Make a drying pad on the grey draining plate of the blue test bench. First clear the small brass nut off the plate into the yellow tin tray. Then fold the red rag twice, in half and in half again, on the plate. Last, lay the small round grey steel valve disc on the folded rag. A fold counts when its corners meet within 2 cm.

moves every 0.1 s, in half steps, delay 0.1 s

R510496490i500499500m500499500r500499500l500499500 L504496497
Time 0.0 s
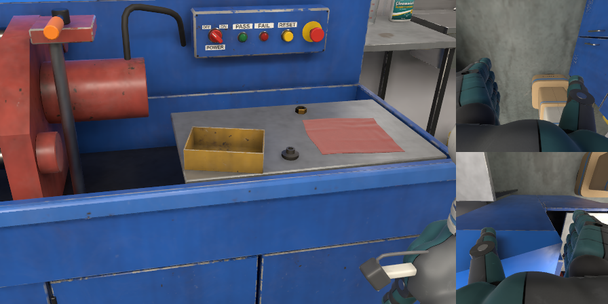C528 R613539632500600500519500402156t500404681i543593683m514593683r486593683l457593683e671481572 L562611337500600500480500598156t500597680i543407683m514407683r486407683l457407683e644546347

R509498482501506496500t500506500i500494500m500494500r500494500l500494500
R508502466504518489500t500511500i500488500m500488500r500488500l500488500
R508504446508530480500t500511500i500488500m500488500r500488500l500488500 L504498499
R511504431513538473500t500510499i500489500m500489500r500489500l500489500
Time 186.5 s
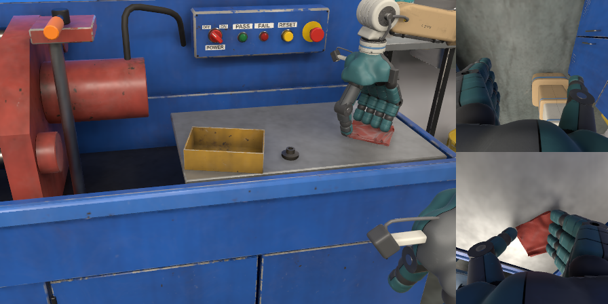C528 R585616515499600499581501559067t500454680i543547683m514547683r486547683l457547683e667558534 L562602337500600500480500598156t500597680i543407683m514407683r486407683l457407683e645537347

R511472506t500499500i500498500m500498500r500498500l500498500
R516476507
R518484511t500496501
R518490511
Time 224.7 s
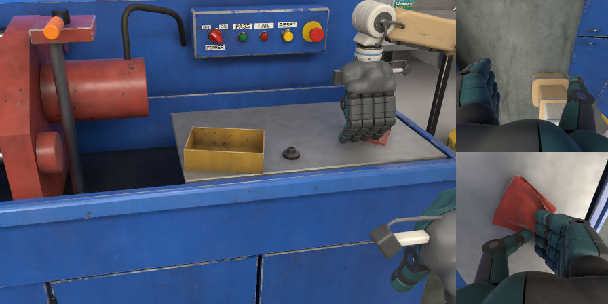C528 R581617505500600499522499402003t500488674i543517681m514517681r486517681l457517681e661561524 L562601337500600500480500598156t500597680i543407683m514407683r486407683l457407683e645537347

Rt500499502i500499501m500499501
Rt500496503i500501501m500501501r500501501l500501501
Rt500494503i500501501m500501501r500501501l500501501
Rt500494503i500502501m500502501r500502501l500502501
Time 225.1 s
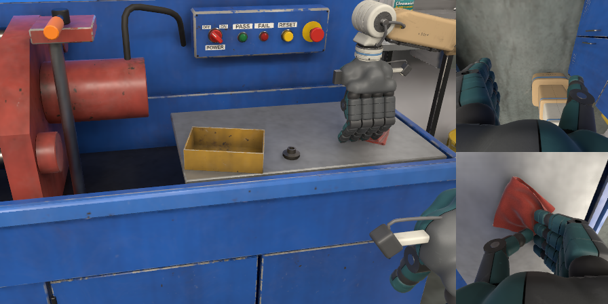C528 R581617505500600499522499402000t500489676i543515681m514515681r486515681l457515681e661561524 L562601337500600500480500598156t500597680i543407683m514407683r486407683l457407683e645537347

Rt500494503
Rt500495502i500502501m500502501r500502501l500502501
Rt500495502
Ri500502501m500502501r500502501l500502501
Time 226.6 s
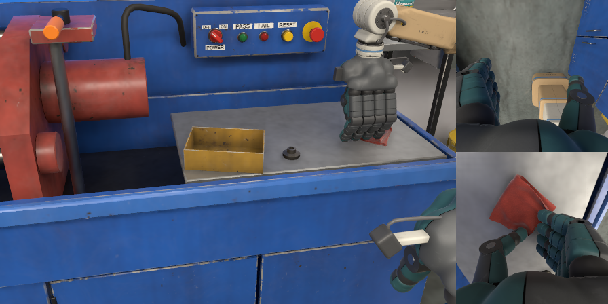C528 R581615505500600499522500402022t500475680i543523683m514523683r486523683l457523683e661561525 L562601337500600500480500598156t500597680i543407683m514407683r486407683l457407683e645537347

R502488498
R504482497
R504474499
R502464500
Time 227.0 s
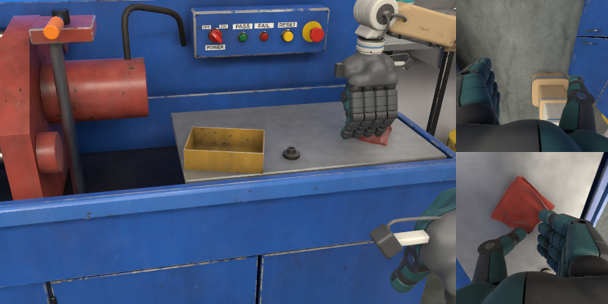C528 R581613505500600500522500402025t500473680i543524683m514524683r486524683l457524683e661560526 L562601337500600500480500598156t500597680i543407683m514407683r486407683l457407683e645537347

R502458500
R502462500
R502470498
hold
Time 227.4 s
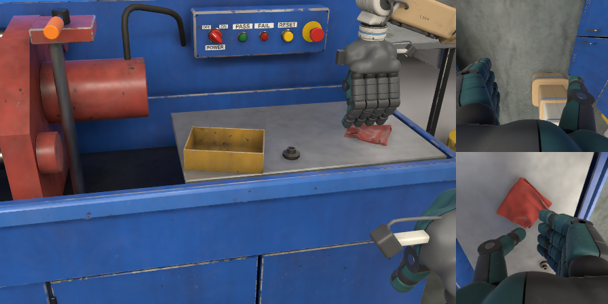C528 R581605505500600499522500402025t500473680i543524683m514524683r486524683l457524683e659558528 L562601337500600500480500598156t500597680i543407683m514407683r486407683l457407683e645537347

hold
R504496499
hold
R500496498500494500500t500495500i500505500m500505500r500505500l500505500
R493498495500482500500
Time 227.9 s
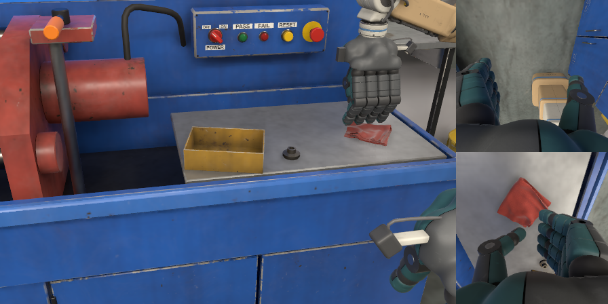C528 R581604505500600499522499402025t500473680i543524683m514524683r486524683l457524683e659558529 L562601337500600500480500598156t500597680i543407683m514407683r486407683l457407683e645537347

R486496491500470500500i500504500m500504500r500504500l500504500
R479496486502456502500
R472496483502446502500
R470498481502440502500
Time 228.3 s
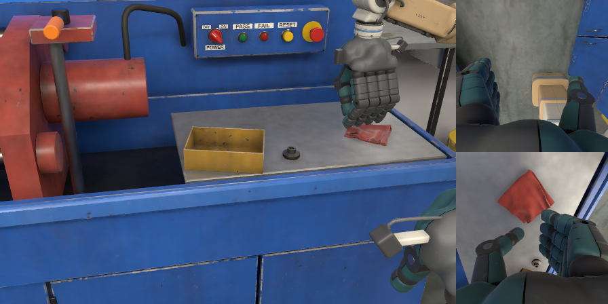C528 R578604504500600499538499408034t500469680i543529683m514529683r486529683l457529683e655558526 L562601337500600500480500598156t500597680i543407683m514407683r486407683l457407683e645537347

R469496479500438502500
R469496479500438502500
R470496481502438502500
R468496480502438502500
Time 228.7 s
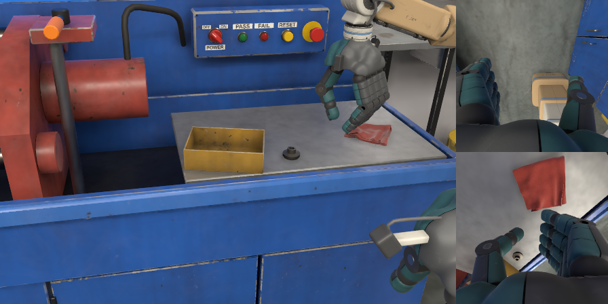C528 R570605500500600500579500439035t500468680i543529683m514529683r486529683l457529683e649557520 L562601337500600500480500598156t500597680i543407683m514407683r486407683l457407683e645538347

R468496480500436502500
R470496481501436504500
R470496481501438504500
R469496479500438502500
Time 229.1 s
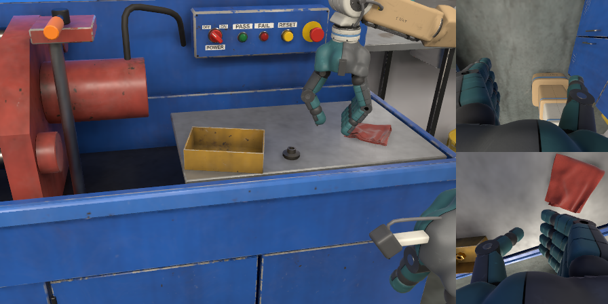C528 R564605496499600500597501477035t500468680i543529683m514529683r486529683l457529683e643556514 L562601337500600500480500598156t500597680i543407683m514407683r486407683l457407683e645538347

R468496482500438502500
R468496482500438502500
R469494479498438502500
R472494481499436504500
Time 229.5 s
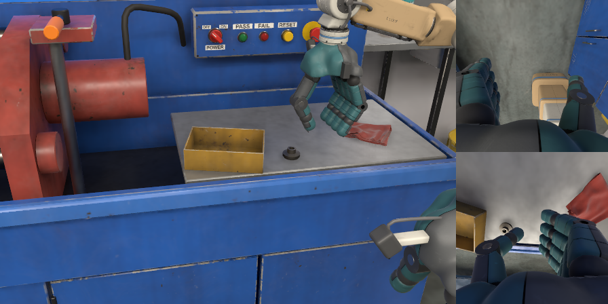C528 R555605492498600499595502531035t500468680i543529683m514529683r486529683l457529683e637553509 L562601337500600500480500598156t500597680i543407683m514407683r486407683l457407683e645538347

R475496485501436504500
R479498486500438502500
R477502484500442502500
R463510479498450502500
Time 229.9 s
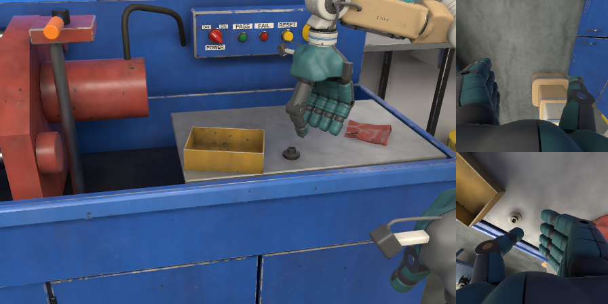C528 R549605488498600498569503572035t500468680i543529683m514529683r486529683l457529683e632549505 L562601337500600500480500598156t500597680i543407683m514407683r486407683l457407683e645538347

R456516474498462502500
R463516477498472502500
R477512484500482502500
R493504493500492502500
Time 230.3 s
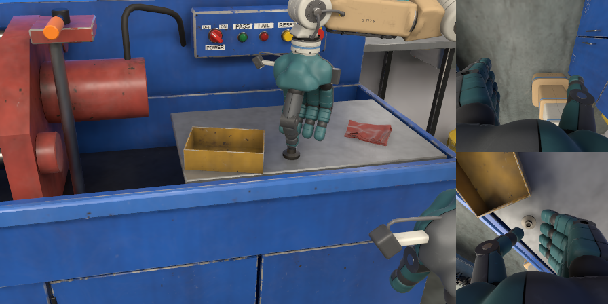C528 R541609484499600496546504589035t500468680i543529683m514529683r486529683l457529683e624543499 L562601337500600500480500598156t500597680i543407683m514407683r486407683l457407683e645538347

hold
hold
R504496499500500502500
hold
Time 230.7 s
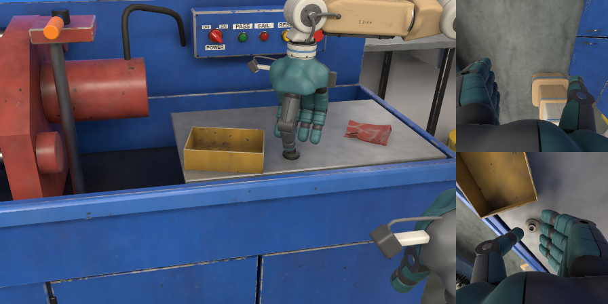C528 R539611482499600496540504591035t500468680i543529683m514529683r486529683l457529683e623542497 L562601337500600500480500598156t500597680i543407683m514407683r486407683l457407683e646538347

R504500499
R504508499
R504516501
R504516499
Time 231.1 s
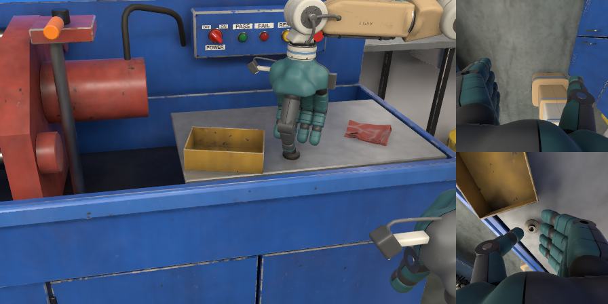C528 R539611482498600496540504592035t500468680i543529683m514529683r486529683l457529683e623542497 L562601337500600500480500598156t500597680i543407683m514407683r486407683l457407683e645538347

R504512499
R504504499
hold
hold
